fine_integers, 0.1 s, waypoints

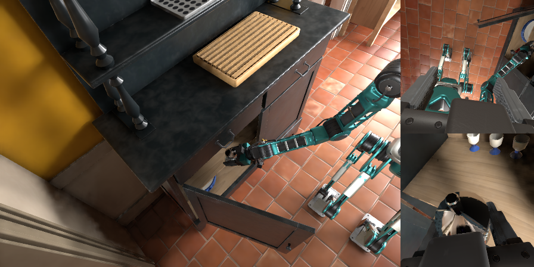R 405 -596 583, 43 -69 -59, -85 -53 0, 63. L 403 -79 1217, 0 0 -100, 0 -100 0, 94. Camera 784 -199 1629, -30 -48 -83, -72 68 -13
40519,-59571,58287,21540,-11923,11017,6252,40264,-7874,121672,31390,29,29,9400

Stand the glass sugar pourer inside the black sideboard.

37748,-65194,55655,21599,-11846,11014,5676,40250,-7844,121673,31392,31,25,9400
